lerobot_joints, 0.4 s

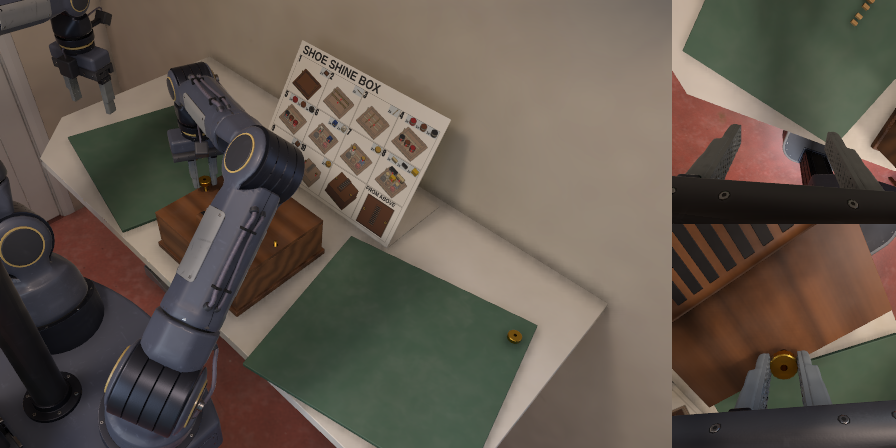R joints -25 57 40 73 -44 82 -171, 420 142 1028, 0 0 -100, -88 47 0, 25. L joints -2 0 -21 94 -19 80 -1, 356 407 1119, 0 0 -100, 26 -96 0, 80. Torso joints 530. Base. Camera -108 -627 1825, 55 44 -71, 66 -75 5
{"right_j1.pos": -25.1, "right_j2.pos": 56.9, "right_j3.pos": 40.1, "right_j4.pos": 72.8, "right_j5.pos": -44.4, "right_j6.pos": 81.8, "right_j7.pos": -170.8, "right_grip.pos": 23, "left_j1.pos": -2.4, "left_j2.pos": 0.0, "left_j3.pos": -21.5, "left_j4.pos": 93.9, "left_j5.pos": -19.3, "left_j6.pos": 79.9, "left_j7.pos": -1.5, "left_grip.pos": 73, "t1.pos": 529.7, "forward.pos": 0.0, "left.pos": 0.0, "turn_left.pos": 0.0}

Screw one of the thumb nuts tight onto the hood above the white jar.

{"right_j1.pos": -25.0, "right_j2.pos": 57.4, "right_j3.pos": 39.9, "right_j4.pos": 73.1, "right_j5.pos": -44.7, "right_j6.pos": 81.1, "right_j7.pos": -170.7, "right_grip.pos": 0, "left_j1.pos": -2.4, "left_j2.pos": 0.0, "left_j3.pos": -21.5, "left_j4.pos": 93.9, "left_j5.pos": -19.3, "left_j6.pos": 79.9, "left_j7.pos": -1.5, "left_grip.pos": 73, "t1.pos": 529.7, "forward.pos": 0.0, "left.pos": -0.1, "turn_left.pos": 0.0}
